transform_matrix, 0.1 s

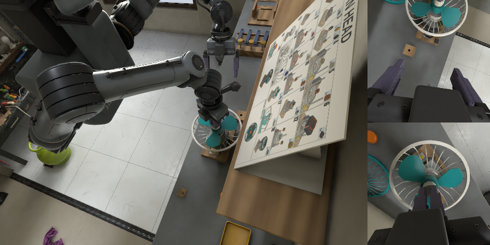R 447 2 183, 0 0 -100, -88 47 0, 10. L 414 191 214, 9 -49 -87, -98 -18 0, 94. Base. Camera 631 -364 907, -34 40 -85, 91 36 -20
right matrix: -0.466 -0.885 0.003 0.447 -0.885 0.466 -0.004 0.002 0.001 -0.005 -1.000 0.183; gripper: 0.010
left matrix: 0.152 -0.984 0.090 0.414 -0.854 -0.177 -0.490 0.191 0.498 -0.002 -0.867 0.214; gripper: 0.094
base: 0.000 0.000 0.000

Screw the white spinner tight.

right matrix: 0.008 -1.000 0.005 0.447 -1.000 -0.008 -0.001 0.002 0.001 -0.005 -1.000 0.183
